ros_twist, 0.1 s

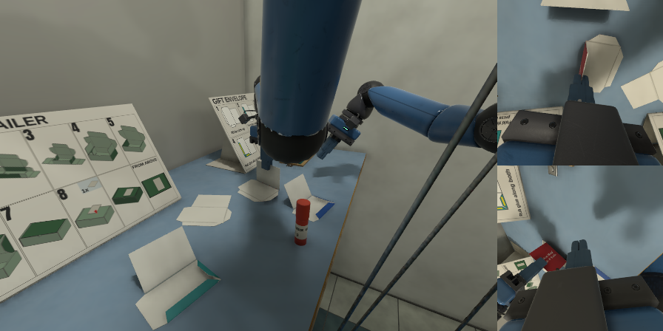R 534 -86 90, 22 50 -84, -34 -77 -55, 0. L 518 109 80, 0 0 -100, -42 91 0, 0. Base. Camera -87 327 321, 90 -24 -35, -26 -96 -2

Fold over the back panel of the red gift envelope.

right_twist: {linear: {x: 0.000, y: 0.000, z: 0.000}, angular: {x: 0.00, y: 0.00, z: 0.00}}
right_gripper: {position: 0.005}
left_twist: {linear: {x: 0.007, y: -0.022, z: -0.062}, angular: {x: 0.00, y: 0.00, z: 0.00}}
left_gripper: {position: 0.040}
cmd_vel: {linear: {x: 0.000, y: 0.000}, angular: {z: 0.00}}
